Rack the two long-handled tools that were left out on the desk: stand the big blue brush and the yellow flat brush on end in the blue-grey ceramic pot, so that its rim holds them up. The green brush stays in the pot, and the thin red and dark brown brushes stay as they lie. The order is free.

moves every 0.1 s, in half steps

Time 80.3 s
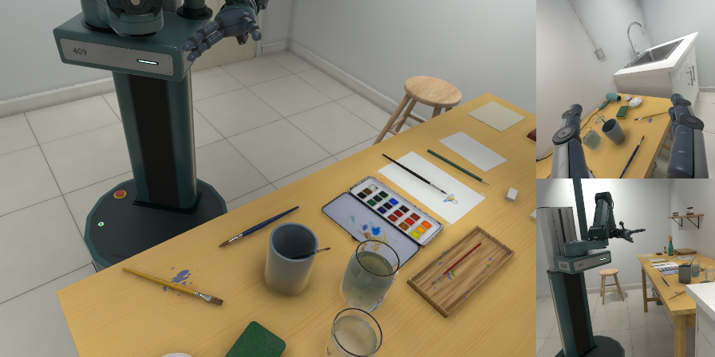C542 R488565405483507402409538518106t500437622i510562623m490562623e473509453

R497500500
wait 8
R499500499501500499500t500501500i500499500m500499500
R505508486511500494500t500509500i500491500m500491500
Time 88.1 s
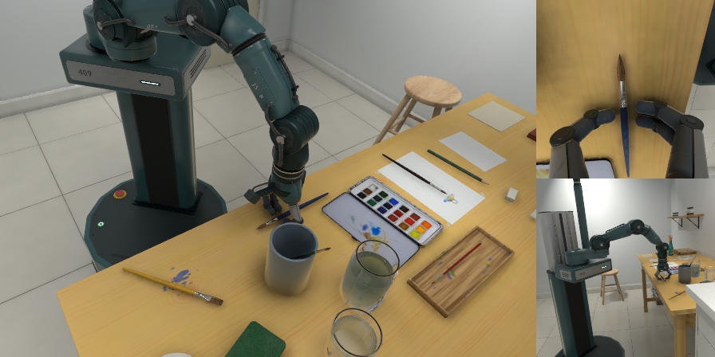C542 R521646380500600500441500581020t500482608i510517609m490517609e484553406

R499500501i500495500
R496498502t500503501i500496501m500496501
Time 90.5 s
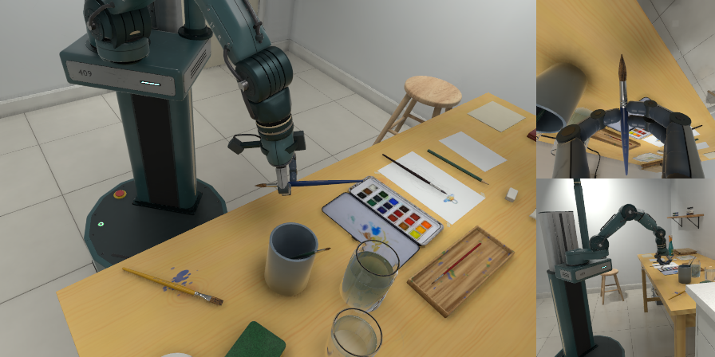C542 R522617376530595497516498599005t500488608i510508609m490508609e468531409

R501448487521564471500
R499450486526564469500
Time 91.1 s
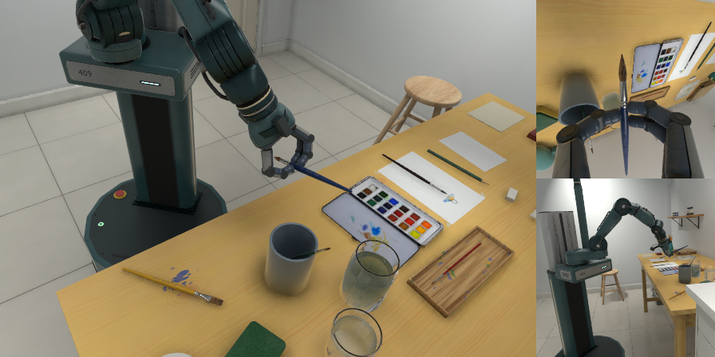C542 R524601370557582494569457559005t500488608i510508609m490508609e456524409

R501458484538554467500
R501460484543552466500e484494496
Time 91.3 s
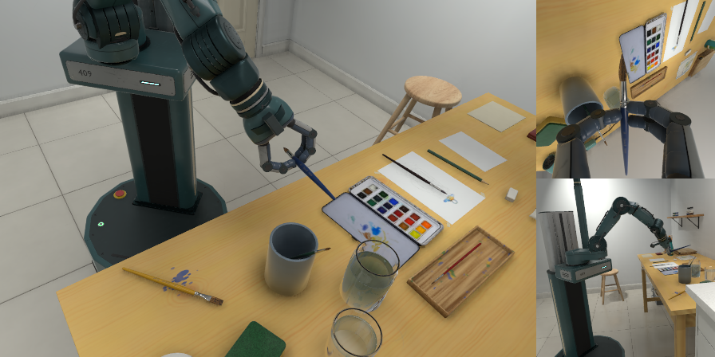C542 R524597368564576492573442537005t500488608i510508609m490508609e453523409

R502462483545550466500
R504464484547548467500
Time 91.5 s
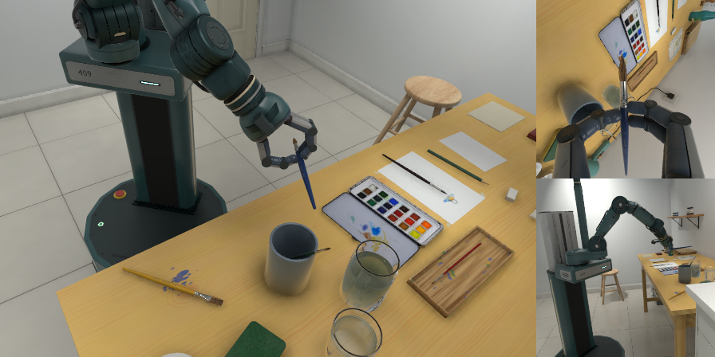C542 R525593366572569492569429512005t500488608i510508609m490508609e452523409

R501466482550546467500
R501466482551542465500
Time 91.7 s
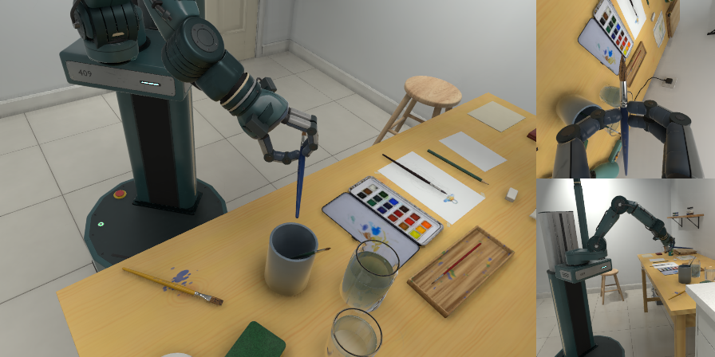C542 R525589364578562491560421487005t500488608i510508609m490508609e450523408

R502468483554540465500
R504470481557536465500
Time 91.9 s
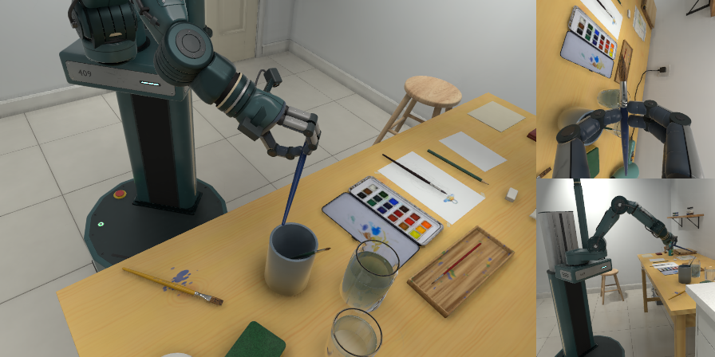C542 R526586362584554490547420462005t500488608i510508609m490508609e449523407

R504472481558534464500
R503474479558530464500
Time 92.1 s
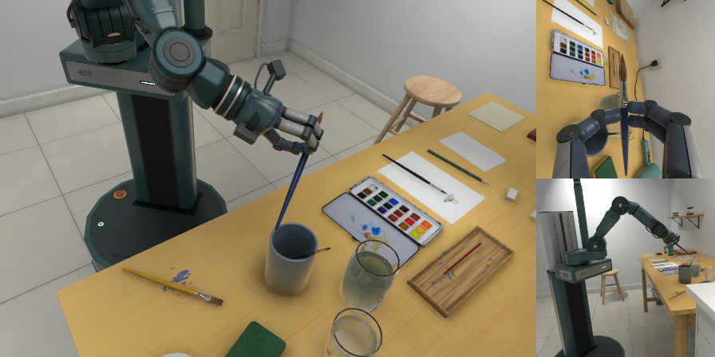C542 R526583359589545490530426440005t500488608i510508609m490508609e449524405

R503478479559528465500
R503482479561524464500
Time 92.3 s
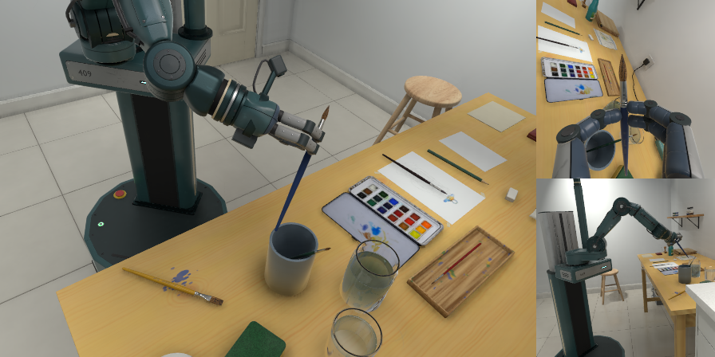C542 R527580357593536489514439422005t500488608i510508609m490508609e449526403

R505484477561520464500
R503490479555516470500
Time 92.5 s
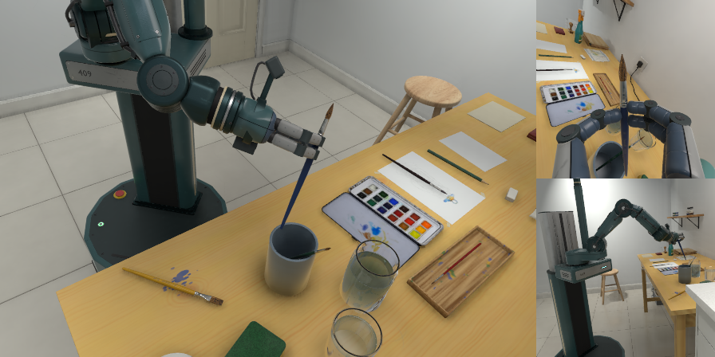C542 R528579355595528489504453412005t500488608i510508609m490508609e449528400

R502496480546512474500
R502498486535508480500
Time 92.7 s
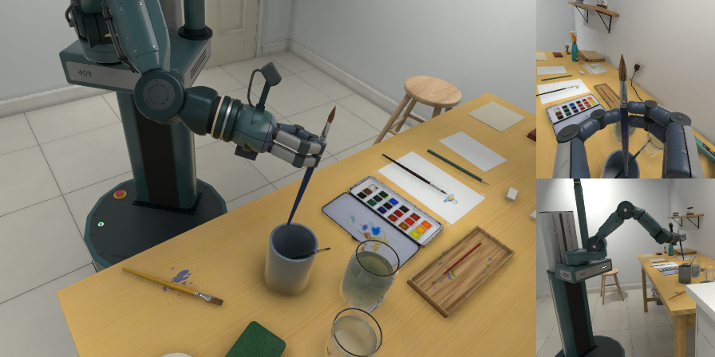C542 R528578352598519488493475403005t500488608i510508609m490508609e450531397

R502500491525504485500
R500500497512502492500
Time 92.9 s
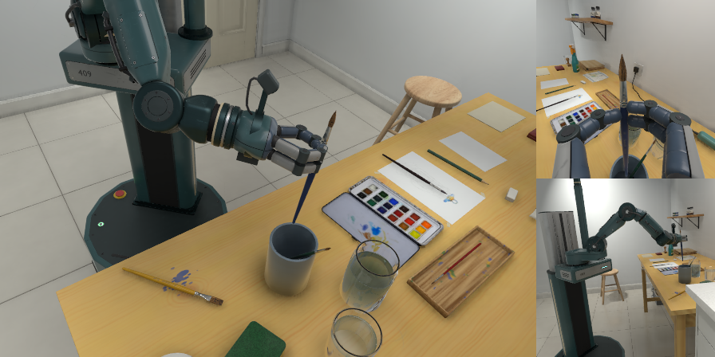C542 R529578350598514488490486402005t500488608i510508609m490508609e450532396

hold
hold
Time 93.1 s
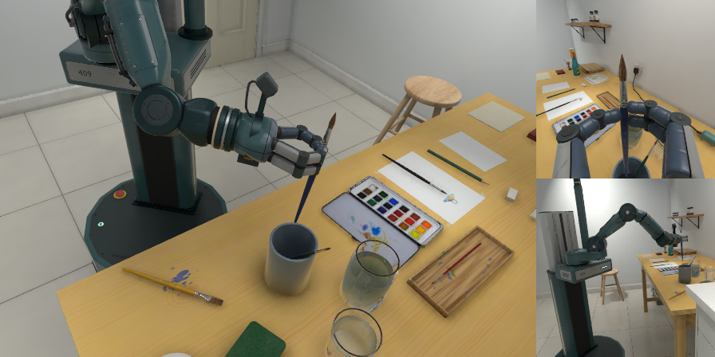C542 R529578350598514488490487401005t500488608i510508609m490508609e451533395

hold
R513516504496500502500
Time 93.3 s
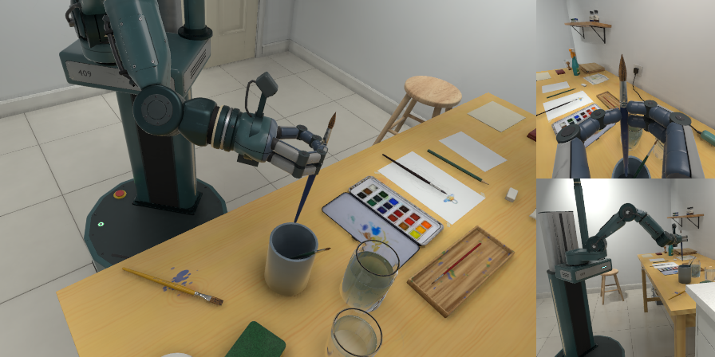C542 R529578350598514488490487401005t500488608i510508609m490508609e451533395

R523536505494500503500
R520560502
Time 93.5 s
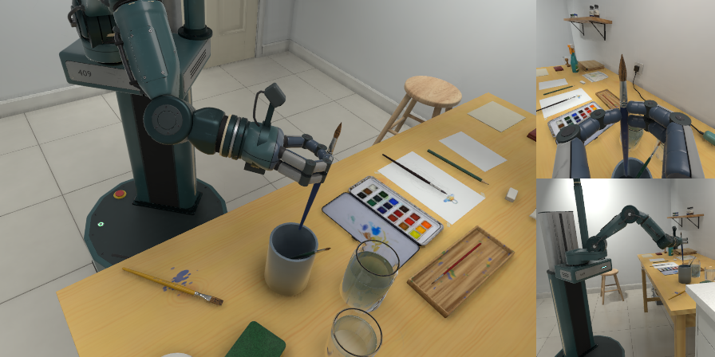C542 R532584350598515488490485402005t500488608i510508609m490508609e453535394

R507580498497500500500
R498590496
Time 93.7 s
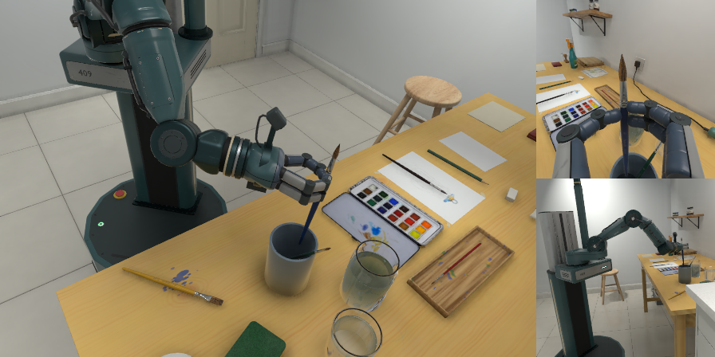C542 R533593350598515488490484402005t500488608i510508609m490508609e456541392

R494588497
R493574499
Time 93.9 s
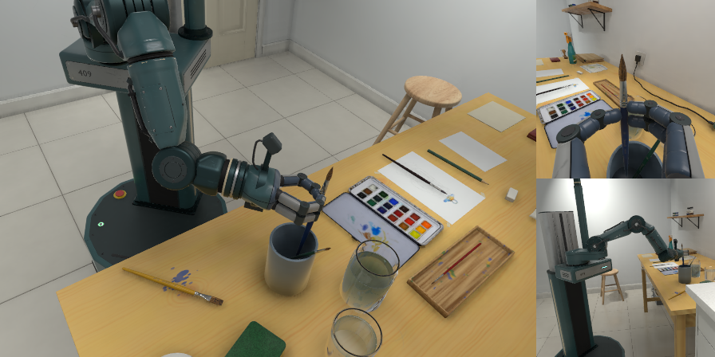C542 R532603349598514488490484402005t500488608i510508609m490508609e457548388

R494556500
R496536502
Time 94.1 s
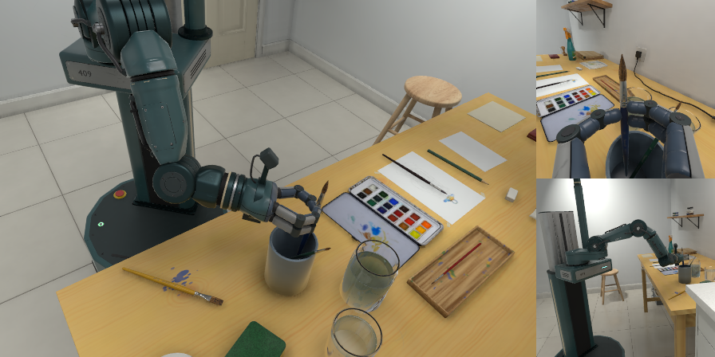C542 R532608349598514488490484402005t500488608i510508609m490508609e458553387

R496522502
R496510502
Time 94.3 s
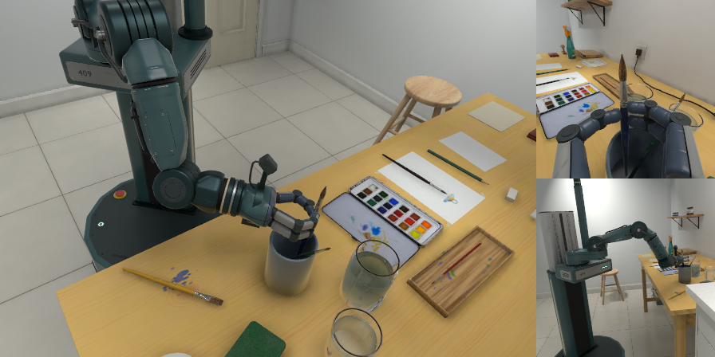C542 R532610349598514488490484402005t500488608i510508609m490508609e458555386

hold
hold
Rt500502499i500499499m500498499
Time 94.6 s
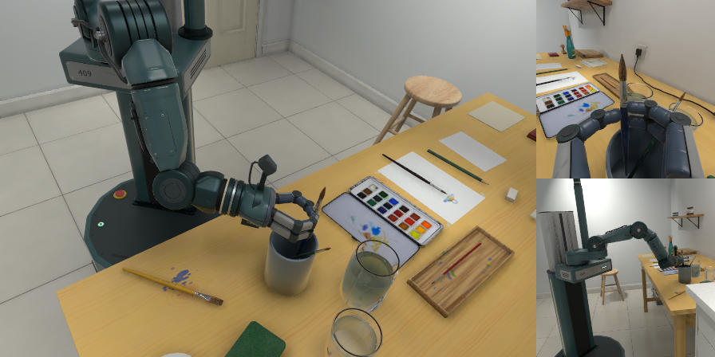C542 R532610349598514488490484402005t500488608i510508609m490508609e458555386

Rt500501500i500499500m500499500
Rt500498500i500502500m500502500
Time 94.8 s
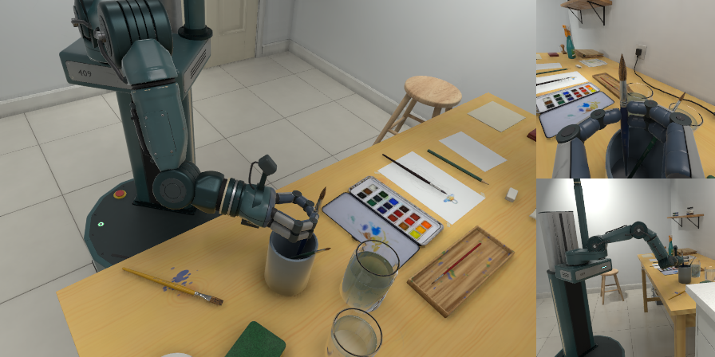C542 R532610349598515488490484402006t500488608i510508609m490508609e458555386

Rt500497500i500503500m500503500
Rt500496500i500504500m500504500
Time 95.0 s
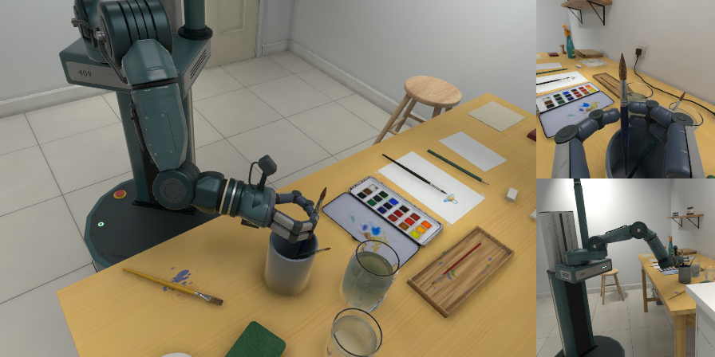C542 R532610349598515488490484402009t500486608i510510609m490510609e458555386

Rt500493500i500508500m500508500
Rt500496500
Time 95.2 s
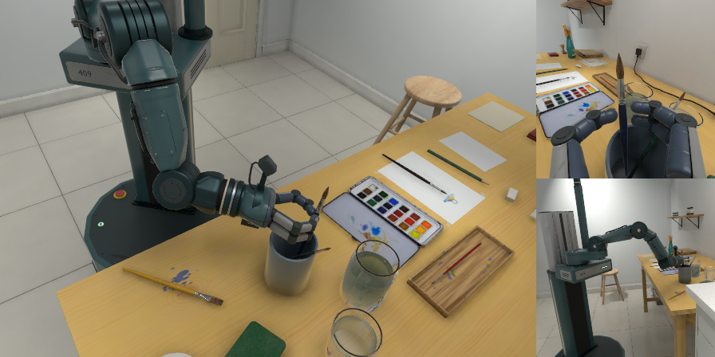C542 R532610349598515488490484402017t500482608i510514609m490514609e458555386

hold
Ri500503500
hold
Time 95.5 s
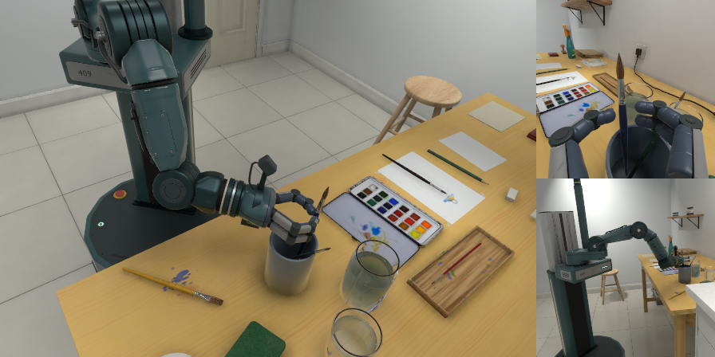C542 R532610349598515488490484402022t500481608i510518609m490517609e458555386

Rm500501500
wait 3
R486496503
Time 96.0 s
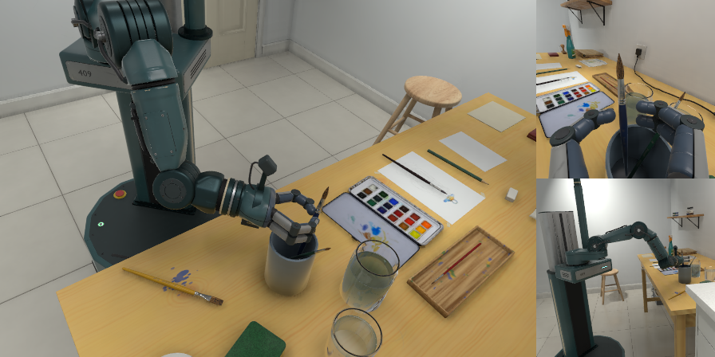C542 R532610349598515488490484402022t500481608i510518609m490518609e458555386

R470494505501500501500
R452490505505500510500
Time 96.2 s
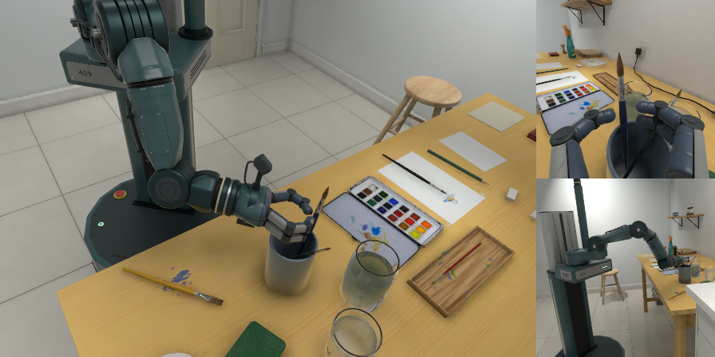C542 R530610349598515488490484402022t500481608i510518609m490518609e456554385

R434490501509500519500
R411494494518502536500
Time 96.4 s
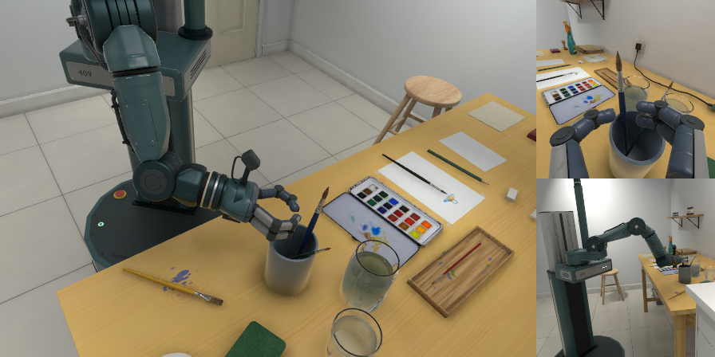C542 R522609349597522488491487401022t500481608i510518609m490518609e452549385

R396498486527504550500
R394502479528506553500
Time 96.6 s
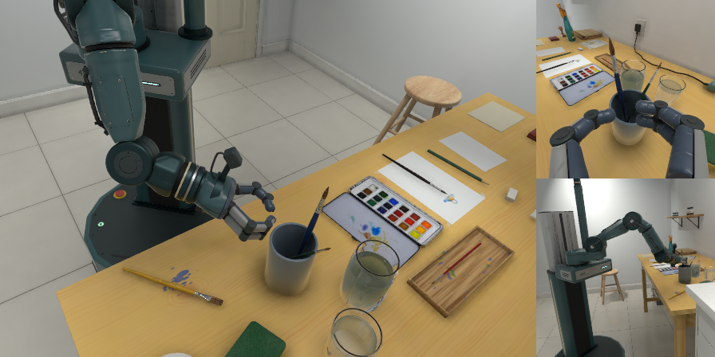C542 R511610348591540490491495401022t500481608i510518609m490518609e445542387

R401508474523506551500
R408514470522508547500
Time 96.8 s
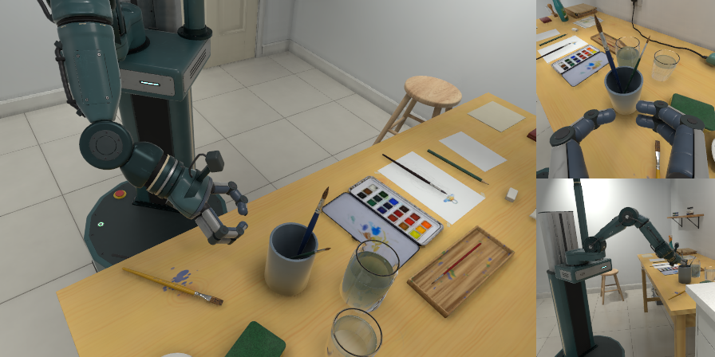C542 R501611345582557492489502401022t500481608i510518609m490518609e440538388

R410518468520510546500
R411526470519510545500
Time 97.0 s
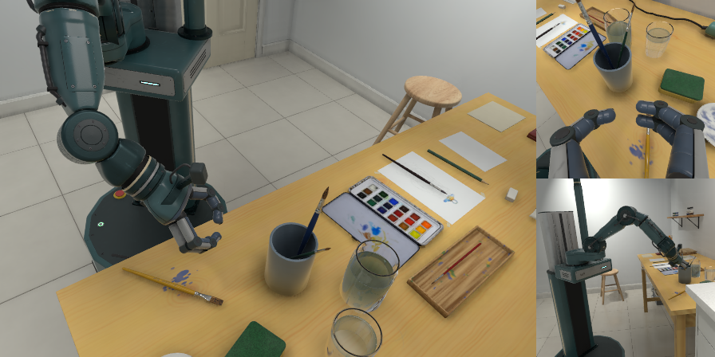C542 R491613341571570494485507401022t500481608i510518609m490518609e437537388

R414534469516510545500
R427542470514510540500
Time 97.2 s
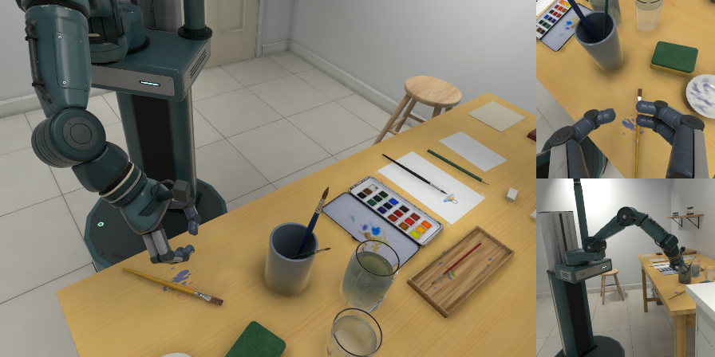C542 R481617337559581496480510403022t500481608i510518609m490518609e436538386

R447548475513510536500
R473548486510508528500
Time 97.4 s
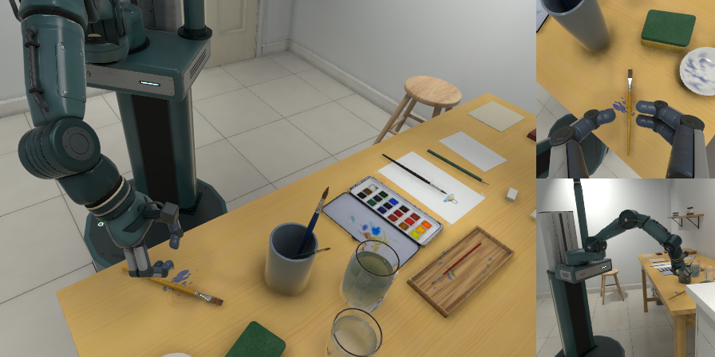C542 R475623334547588499475512404022t500481608i510518609m490518609e436542384

R494540495505506518500
R503522500502502510500
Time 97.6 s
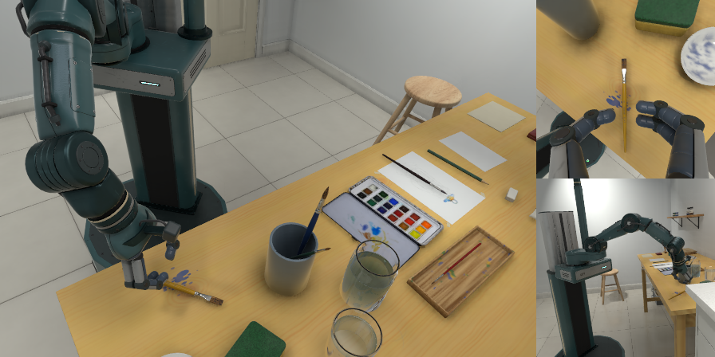C542 R474627333541591500472512405022t500481608i510518609m490518609e438546382

hold
hold
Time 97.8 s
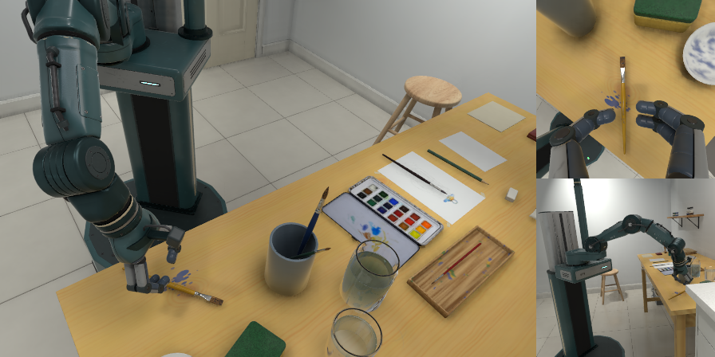C542 R474628333539592500472512405022t500481608i510518609m490518609e439547382

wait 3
R500498503
hold
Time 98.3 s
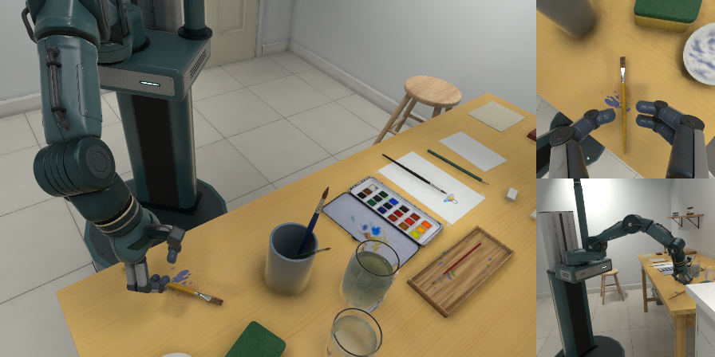C542 R474628333539592500472512405022t500481608i510518609m490518609e439547382

hold
hold
R510510504500500511500
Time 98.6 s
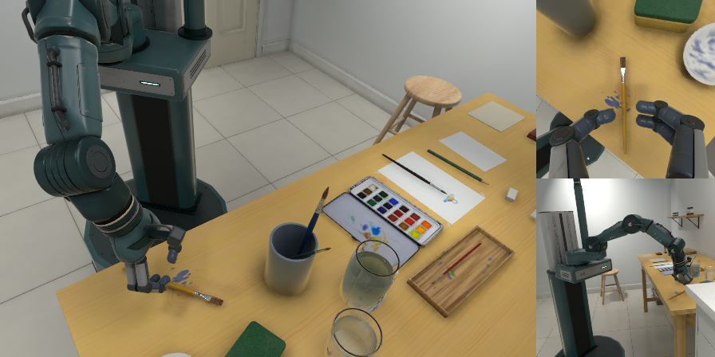C542 R474628333539592500472512405022t500481608i510518609m490518609e439547382

R521522506501500525500
R528530505500500535500
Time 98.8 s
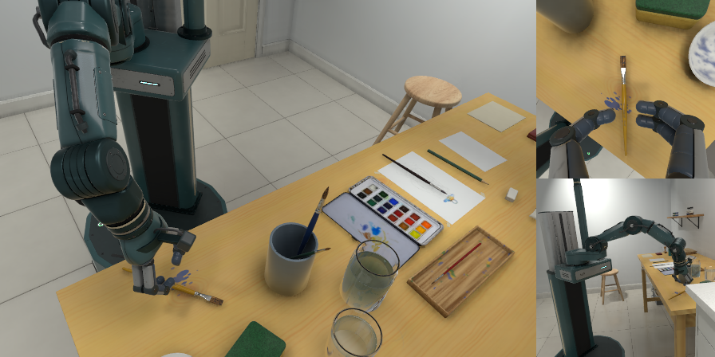C542 R476631334531595500471510405022t500481608i510518609m490518609e444549382

R526536505499500540500
R521540503500500538500
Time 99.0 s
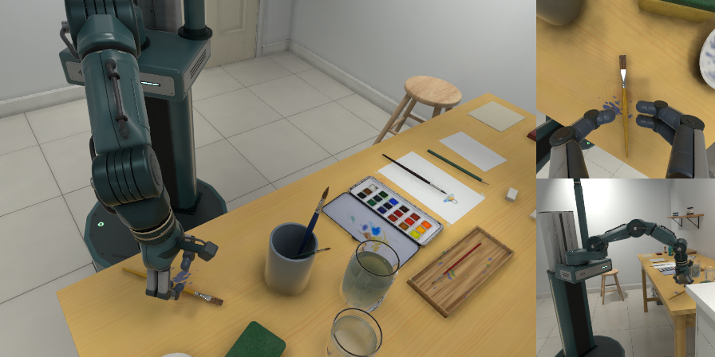C542 R479635334517599500470506405022t500481608i510518609m490518609e451554383

R516542504500500533500
R507540504499502521500
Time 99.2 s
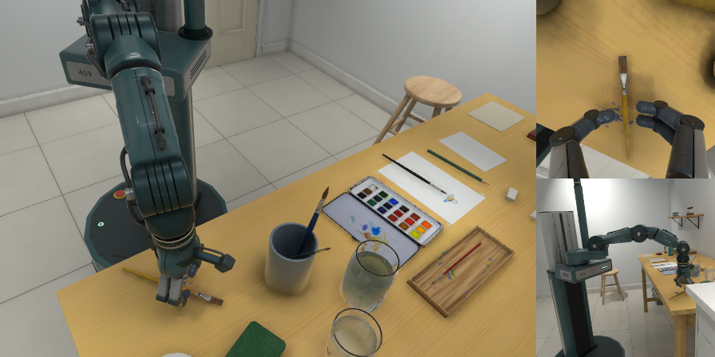C542 R481640334504600501470502405022t500481608i510518609m490518609e456561383

R502534504499502510500
R497524503
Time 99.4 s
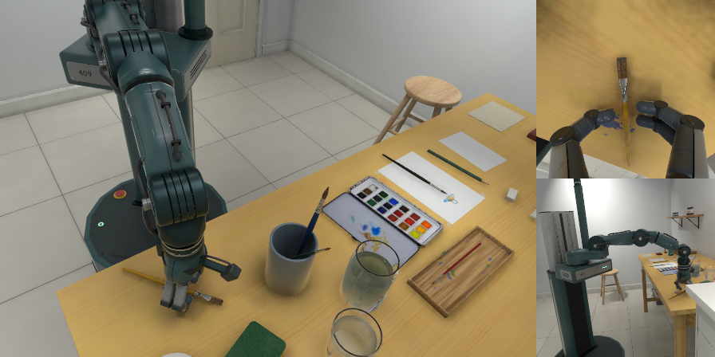C542 R481644334500600501469501405022t500481608i510518609m490518609e458566383

R499514504
hold
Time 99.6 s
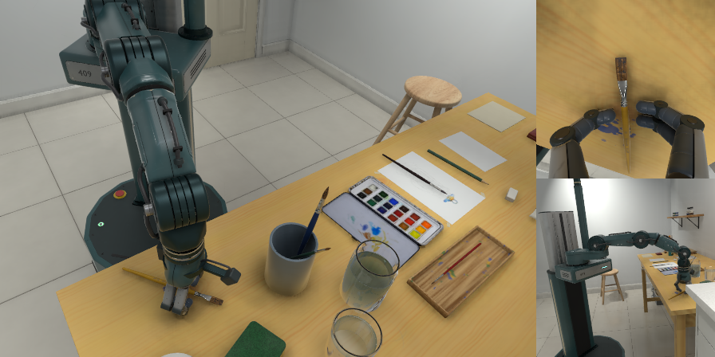C542 R481646334500600500469500405022t500481608i510518609m490518609e458568383

R499500504
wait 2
Rt500505500i500495500m500495500
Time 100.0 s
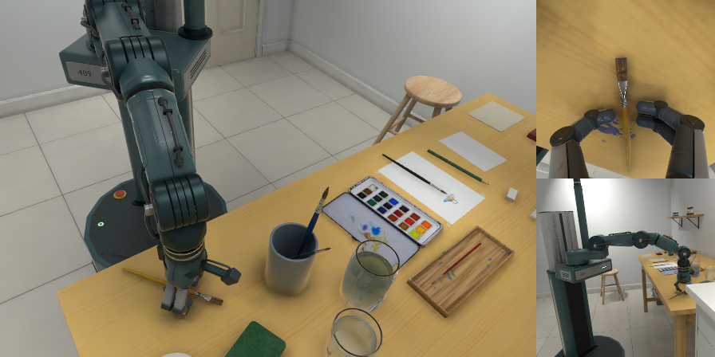C542 R481646334500600500469500405022t500482608i510518609m490518609e458568383

hold
hold
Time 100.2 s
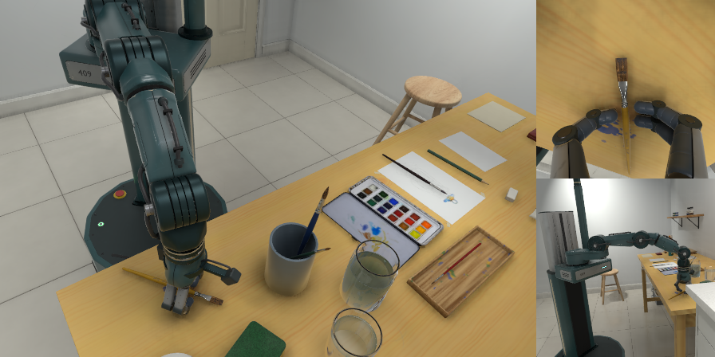C542 R481646334500600500469500405016t500485608i510515609m490515609e458568383

Rt500503500i500495500m500495500
hold
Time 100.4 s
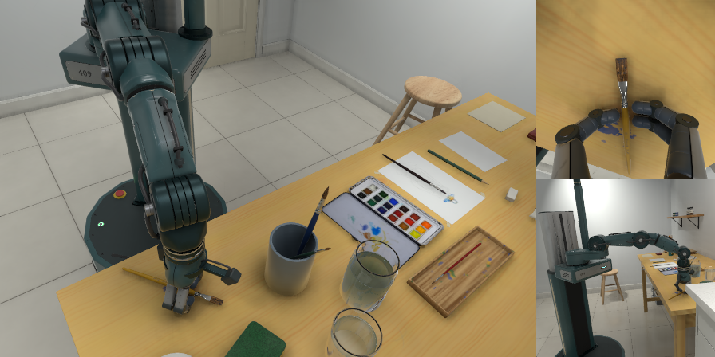C542 R481646334500600500469500405012t500486608i510513609m490513609e458568383

Rt500502500i500496500m500496500
R497498503t500503500i500496500m500496500
